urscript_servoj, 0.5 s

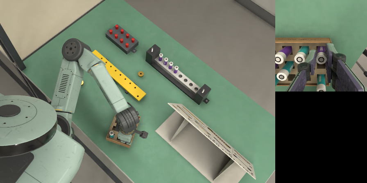R joints -26 107 68 141 63 90 -40, 405 -212 67, 0 0 -100, -98 -22 0, 16. Torso joints 612. Base. Camera 71 -419 1367, 38 20 -90, 52 -85 3
servoj([-0.4585, 1.8701, 1.1939, 2.4578, 1.0924, 1.5649, -0.7019])
rq_move(220)
set_torso([0.612])
set_base([0.000, 0.000, 0.0000])

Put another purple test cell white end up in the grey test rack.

servoj([-0.4972, 1.9115, 0.9946, 2.2723, 0.9274, 1.7485, -0.5270])
rq_move(231)
